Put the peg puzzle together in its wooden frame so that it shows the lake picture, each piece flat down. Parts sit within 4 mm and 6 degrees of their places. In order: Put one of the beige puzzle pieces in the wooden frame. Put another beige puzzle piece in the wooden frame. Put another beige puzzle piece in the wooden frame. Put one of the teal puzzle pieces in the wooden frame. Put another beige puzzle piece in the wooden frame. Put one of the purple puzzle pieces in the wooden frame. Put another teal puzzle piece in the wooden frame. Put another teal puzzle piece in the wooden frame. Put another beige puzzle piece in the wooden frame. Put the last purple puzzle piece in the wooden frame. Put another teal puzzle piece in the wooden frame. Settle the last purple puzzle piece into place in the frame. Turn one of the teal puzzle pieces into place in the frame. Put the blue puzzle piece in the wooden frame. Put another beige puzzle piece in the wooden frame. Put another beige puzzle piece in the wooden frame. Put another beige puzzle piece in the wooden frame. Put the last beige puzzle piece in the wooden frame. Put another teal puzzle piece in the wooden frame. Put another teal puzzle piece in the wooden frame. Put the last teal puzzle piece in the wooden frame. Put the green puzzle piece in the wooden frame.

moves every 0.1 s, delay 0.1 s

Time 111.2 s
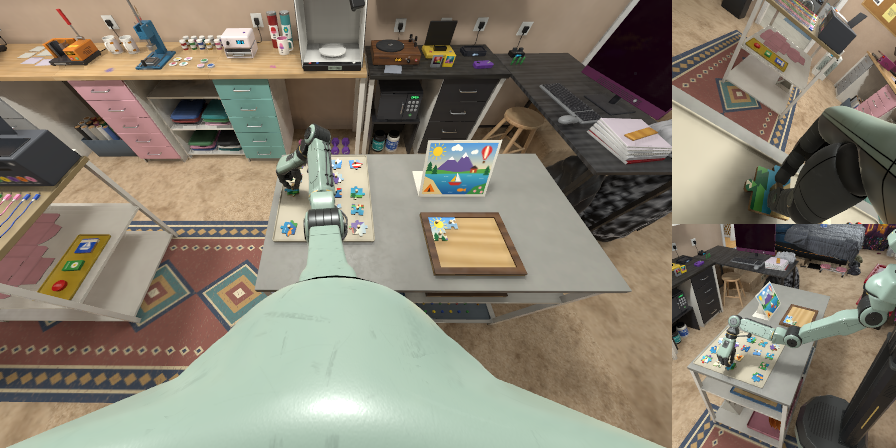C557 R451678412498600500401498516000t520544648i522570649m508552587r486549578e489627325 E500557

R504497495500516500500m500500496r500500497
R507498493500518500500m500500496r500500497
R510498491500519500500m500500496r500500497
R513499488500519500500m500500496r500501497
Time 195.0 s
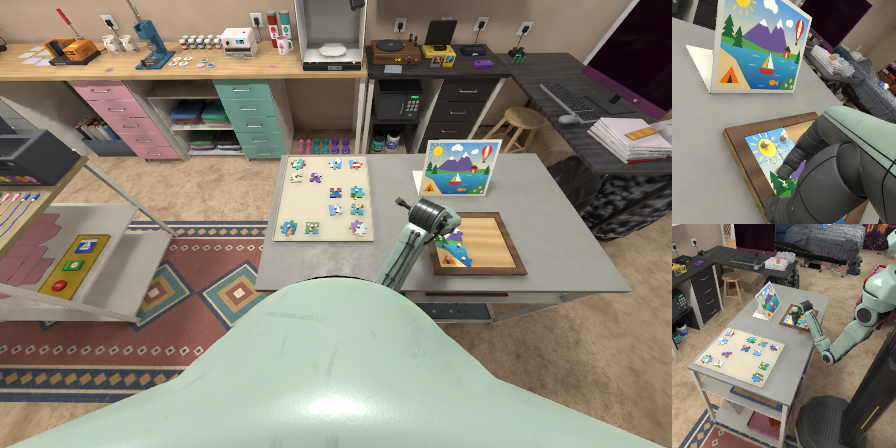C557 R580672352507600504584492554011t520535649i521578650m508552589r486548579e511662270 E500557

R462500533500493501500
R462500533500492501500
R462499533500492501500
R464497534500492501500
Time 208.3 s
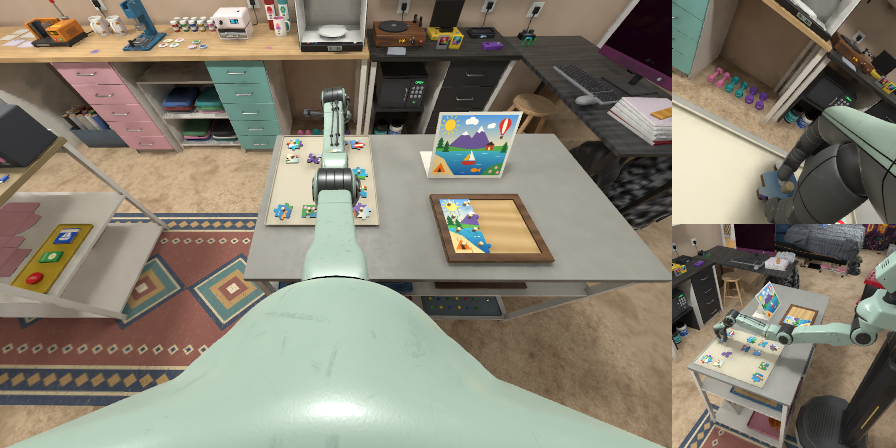C557 R502656457500600501522499597011t519534648i521577650m508552590r486548580e495601339 E500557

R503501504500505500500
R503502503501506499500
R503501503501506499500
R503502501500505500500
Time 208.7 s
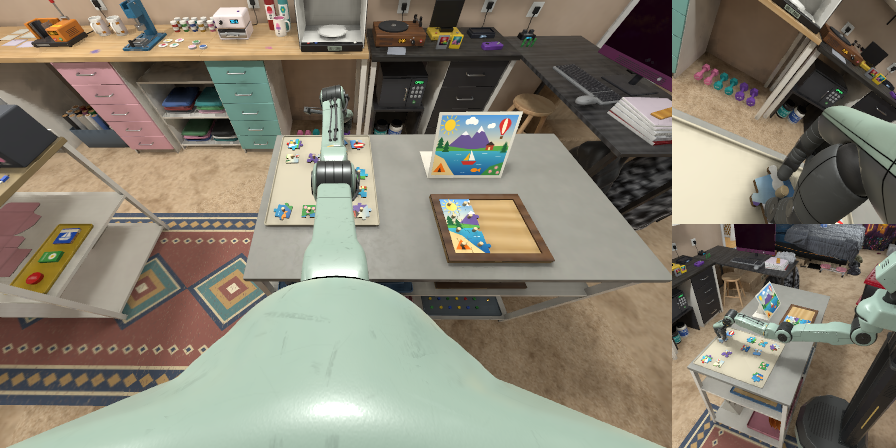C557 R503656458500600502530498595011t519534648i521577650m508552590r486548580e495598341 E500557

R502501500500504500500
R502501500500503500500
R501501500500502499500
R501501500500502499500
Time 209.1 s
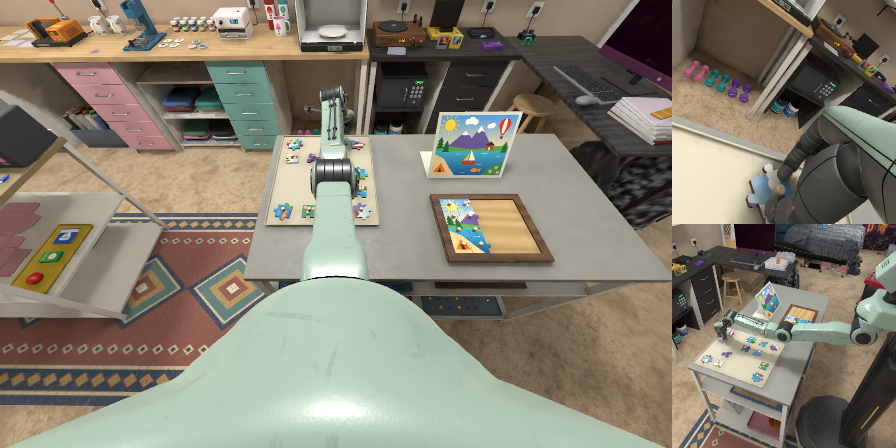C557 R505656458500600502535498594011t519534648i521577650m508552590r486548580e495597341 E500557

R500502500500502500500
hold
R500501500
hold
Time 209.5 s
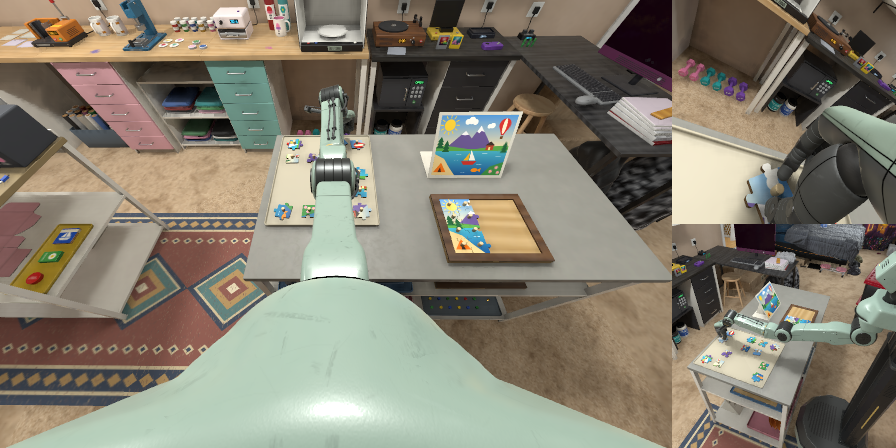C557 R505656458500600502537498593011t519534648i521577650m508552590r486548580e495597341 E500557

hold
R499501501t500501500i499501500
R500502501t500504500i500498500
Rt500505500i500497500
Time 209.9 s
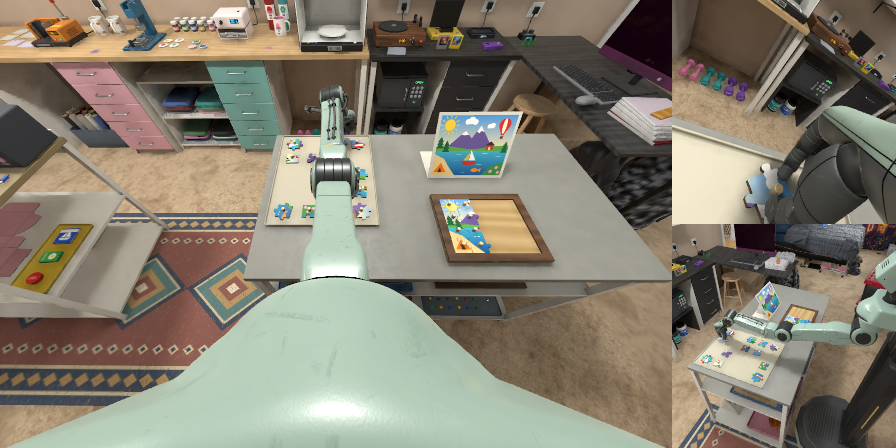C557 R505656458500600502537498593010t519535648i521577650m508552590r486548580e495597341 E500557

hold
Rt500504500i500497500
Rt500504500i500497500
Ri500497500
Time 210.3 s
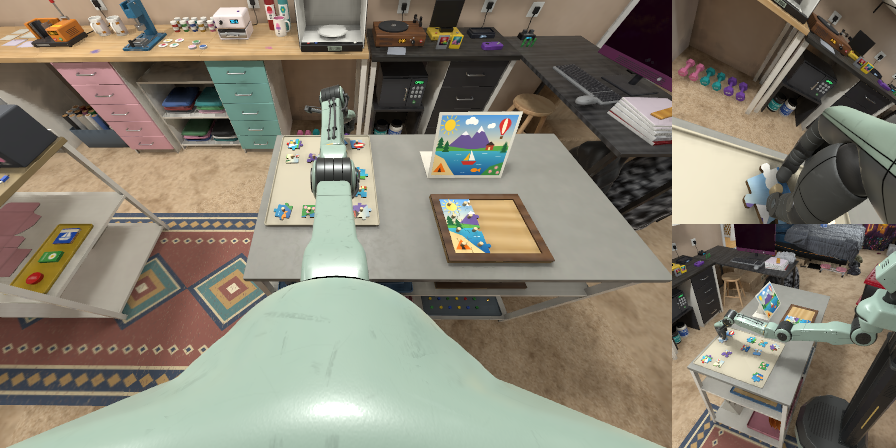C557 R505656458500600502537498593003t519541649i521573650m508552590r486548580e495597341 E500557

Rt500504500i500497500
R499500500t500504500i500497500
R499499500t500499500i500496500
R499498501t500503499i500497499m500500499r500500499
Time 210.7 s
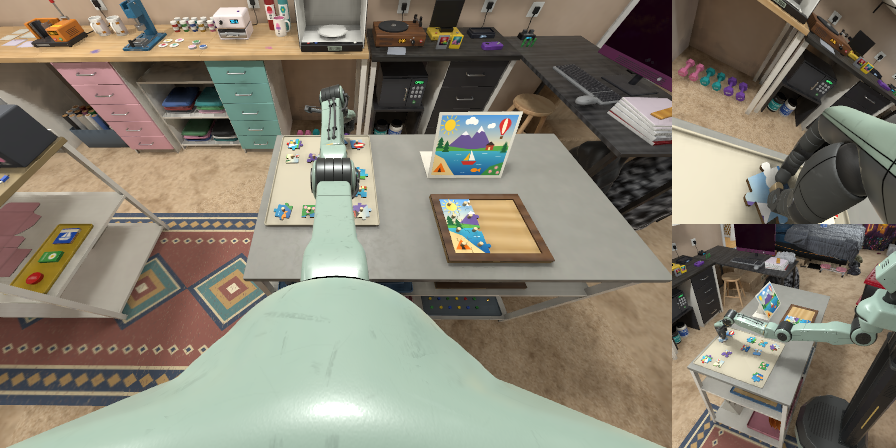C557 R505656458500600502537498593000t519543649i521571650m508552590r486548580e495597341 E500557

R499497501t501508497i501493497m500500497r500500496
Rt502514495i502490496m500499496
Rt501512496m500500496r500500496
Rm500500496r500500497
